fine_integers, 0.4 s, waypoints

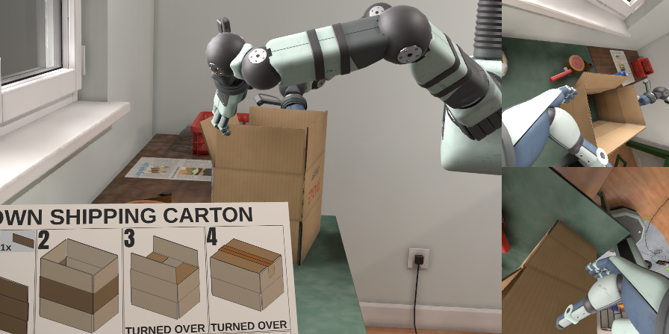R 483 -59 967, -1 100 -3, -37 -4 -93, 81, tips 13 -11 103, 17 89 104, 4 89 105, -11 90 102. L 492 298 1096, -41 -89 -18, -67 16 72, 81, tips 12 31 89, 18 -110 90, 3 -111 91, -10 -111 87. Base. Camera 172 1653 1274, 22 -95 -22, -97 -23 4
48268,-5867,96682,-15866,2906,2993,8060,1265,-1079,10312,1730,8886,10430,352,8934,10542,-1057,8992,10210,49240,29759,109572,14638,-9756,2256,8060,1248,3110,8879,1775,-10998,8958,335,-11087,9114,-1036,-11126,8748,0,0,0

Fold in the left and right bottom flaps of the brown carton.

48014,-5987,98153,-16102,2252,2273,6779,1275,144,10469,1726,7895,10569,352,7950,10540,-1053,7986,10215,49712,28824,110652,13294,-13538,3115,8060,1237,3131,8911,1775,-11006,8947,340,-11104,9105,-1028,-11056,8715,20,-3,3
